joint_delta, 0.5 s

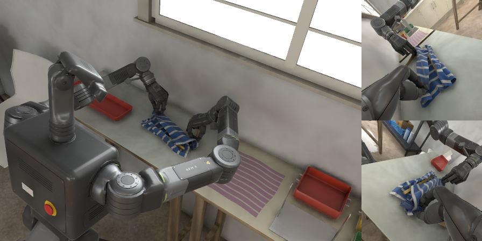R joints 90 27 -80 57 116 -80 -77, 591 -120 811, 0 1 -100, -23 97 1, 6, tips 13 36 125, 24 56 126, 7 57 125, -10 42 59, -22 41 53. L joints 79 19 -47 51 91 -90 -72, 618 112 819, 0 -7 -100, 10 99 -7, 0, tips 12 -42 125, 25 -49 125, 7 -54 128, -10 -42 58, -22 -41 53. Torso joints 180. Base. Camera -319 -608 1757, 65 41 -64, 58 -81 7

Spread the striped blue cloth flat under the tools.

R502501502505497496506494t502510497i499496499m499496499r500500500l501500499 L499504501507501499503500t503491497i498504498m499509495r500500499l500500500 B500500500
